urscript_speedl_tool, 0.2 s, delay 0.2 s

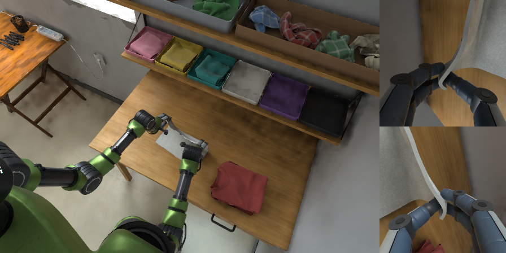R 81 1131 550, 41 56 72, 43 -81 39, 0, tips 0 -7 146, 12 5 148, -12 5 147. L -109 1129 699, 49 57 66, -36 82 -44, 0, tips 0 6 146, 12 -5 146, -12 -4 146. Base. Camera 2017, 1 86 50, 100 -1 0

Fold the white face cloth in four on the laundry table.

speedl(in_tool([-0.009, -0.065, -0.004, 0.08, 0.10, -0.17]), a=5) # right
rq_move(255) # right
set_thumb([0.000, 0.000, 0.000]) # right
set_index([0.000, 0.000, 0.000]) # right
set_middle([0.000, 0.000, 0.000]) # right
speedl(in_tool([0.002, 0.074, -0.012, -0.04, -0.07, -0.02]), a=5) # left
rq_move(255) # left
set_thumb([0.000, 0.000, 0.000]) # left
set_index([0.000, 0.000, 0.000]) # left
set_middle([0.000, 0.000, 0.000]) # left
set_base([0.000, 0.000, 0.00])
